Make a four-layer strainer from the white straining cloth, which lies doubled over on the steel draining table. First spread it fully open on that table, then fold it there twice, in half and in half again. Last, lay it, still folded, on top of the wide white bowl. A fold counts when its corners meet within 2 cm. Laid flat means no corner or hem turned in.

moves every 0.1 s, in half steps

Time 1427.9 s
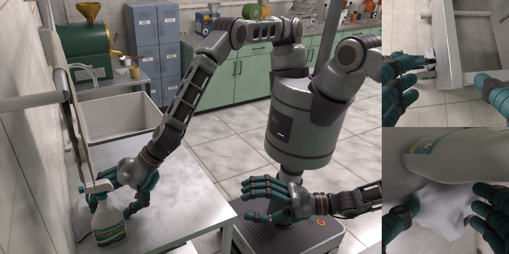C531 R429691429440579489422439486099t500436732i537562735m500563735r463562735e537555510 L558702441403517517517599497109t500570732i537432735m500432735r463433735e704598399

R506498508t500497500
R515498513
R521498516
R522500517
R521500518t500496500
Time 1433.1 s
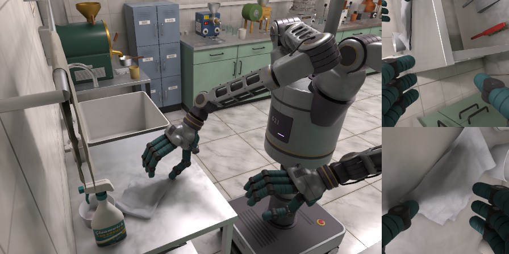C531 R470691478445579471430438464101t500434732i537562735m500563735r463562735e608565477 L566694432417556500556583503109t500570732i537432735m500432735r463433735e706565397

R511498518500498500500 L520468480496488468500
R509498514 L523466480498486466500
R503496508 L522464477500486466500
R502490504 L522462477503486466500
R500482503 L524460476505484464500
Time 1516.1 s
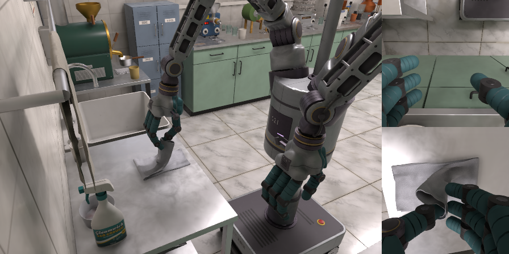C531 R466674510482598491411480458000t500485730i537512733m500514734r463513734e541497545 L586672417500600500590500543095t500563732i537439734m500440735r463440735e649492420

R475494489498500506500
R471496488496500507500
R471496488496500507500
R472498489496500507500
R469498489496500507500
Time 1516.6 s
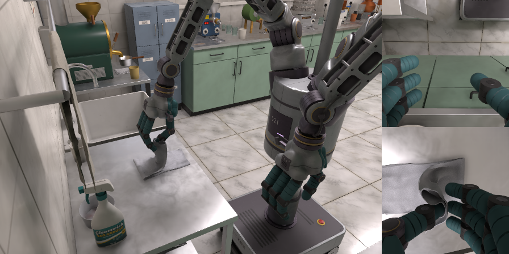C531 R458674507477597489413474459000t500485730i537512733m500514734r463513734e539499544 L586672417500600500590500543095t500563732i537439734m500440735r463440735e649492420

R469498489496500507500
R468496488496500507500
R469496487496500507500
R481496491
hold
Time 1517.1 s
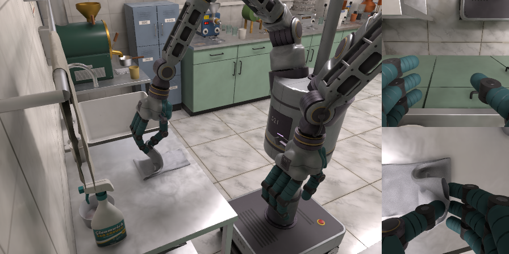C531 R451674503473595487414470459000t500485730i537512733m500514734r463513734e537502543 L586672417500600500590500543095t500563732i537439734m500440735r463440735e649492420

hold
hold
R500496503499500502500
hold
hold
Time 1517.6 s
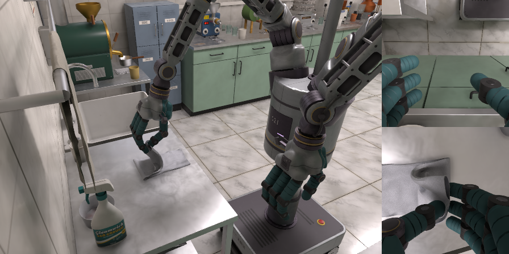C531 R451674503472595487414469459000t500485730i537512733m500514734r463513734e537502543 L586672417500600500590500543095t500563732i537439734m500440735r463440735e649492420

hold
hold
hold
hold
hold
hold
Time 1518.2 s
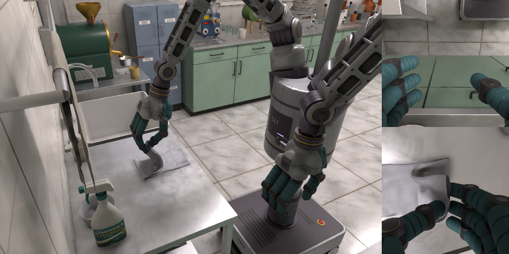C531 R451674503472595487414469459000t500485730i537512733m500514734r463513734e537502543 L586672417500600500590500543095t500563732i537439734m500440735r463440735e649492420

hold
hold
hold
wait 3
R515498510501500496500
R528502516504500493500
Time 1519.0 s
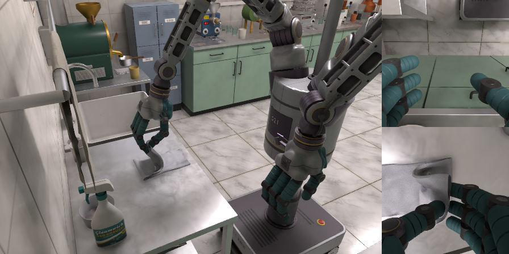C531 R453674504474596488413471459000t500485730i537512733m500514734r463513734e537502544 L586672417500600500590500543095t500563732i537439734m500440735r463440735e649492420

R532504518504500493500
R531506516504500493500
R531506516504500493500
R530508518504500490500
R528512516504500490500
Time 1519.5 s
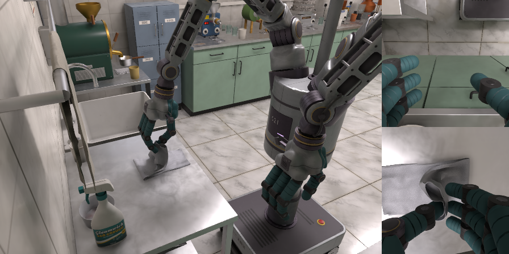C531 R461677508480598491412478458000t500485730i537512733m500514734r463513734e538501544 L586672417500600500590500543095t500563732i537439734m500440735r463440735e649492420

R527514515505500491500
R529518515505500491500
R528520514505500491500
R527524515504500490500
R524524515504500490500
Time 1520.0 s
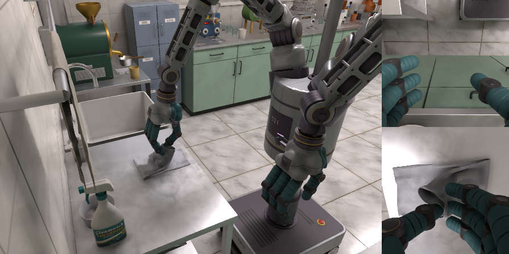C531 R468683511488599495410487458000t500485730i537512733m500514734r463513734e536504542 L586672417500600500590500543095t500563732i537439734m500440735r463440735e649492420

R524522515504500493500
R524520513502500494500
R524518513501500496500
R522518514501500496500
R522518514501500496500
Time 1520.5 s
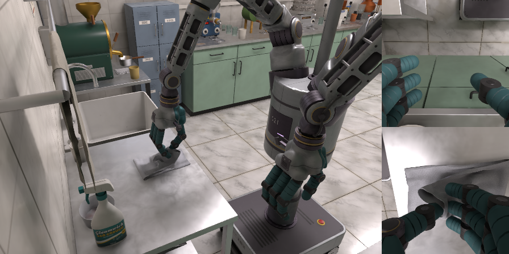C531 R474689514493600497410493457000t500485730i537512733m500514734r463513734e534507541 L586672417500600500590500543095t500563732i537439734m500440735r463440735e649492420

R521520513
R519518511501500498500
R518516510501500498500
R512508508
hold
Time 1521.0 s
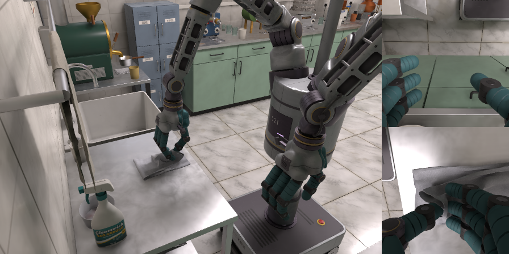C531 R478694516495600498410494457000t500485730i537512733m500514734r463513734e533509541 L586672417500600500590500543095t500563732i537439734m500440735r463440735e649492420

hold
hold
hold
R503484505496500507500
R506470508491500516500
R508462509489500522500
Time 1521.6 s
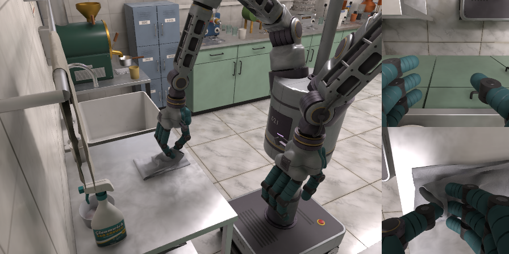C531 R479690517487599494410486458000t500485730i537512733m500514734r463513734e535505543 L586672417500600500590500543095t500563732i537439734m500440735r463440735e649492420

R509464511489500522500
R509472511490500521500
R508478512491500519500
R505484512491500519500
R507486514490500521500
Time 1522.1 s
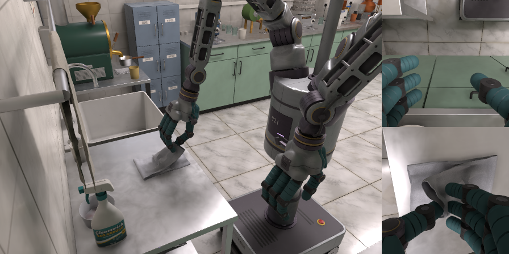C531 R480684519468594485415465460000t500485730i537512733m500514734r463513734e539497549 L586672417500600500590500543095t500563732i537439734m500440735r463440735e649492420

R507492517489500519500
R508496518490500518500
R508500518491500519500e474518515
R508502518490500521500e471526512
R510502519489500519500
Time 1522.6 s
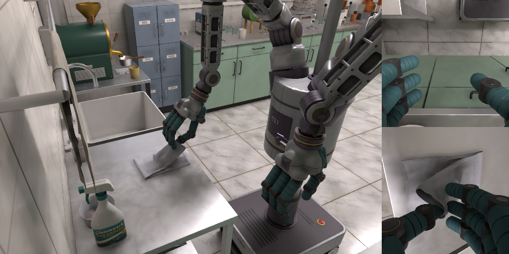C531 R481683523451584477424446464000t500485730i537512733m500514734r463513734e534499553 L586672417500600500590500543095t500563732i537439734m500440735r463440735e649492420

R509502521490500518500
R507500522490500518500
R509504523491500519500
R510504525490500521500
R509504523490500518500
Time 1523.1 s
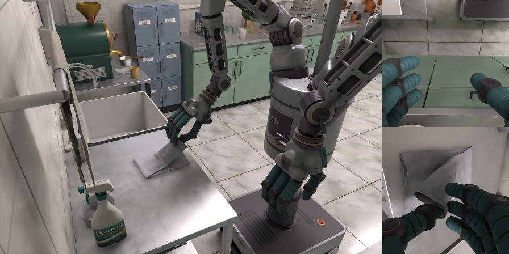C531 R483683528437572471435431469000t500485730i537512733m500514734r463513734e527508553 L586672417500600500590500543095t500563732i537439734m500440735r463440735e649492420

R504502517492500512500
hold
hold
R502498501
hold
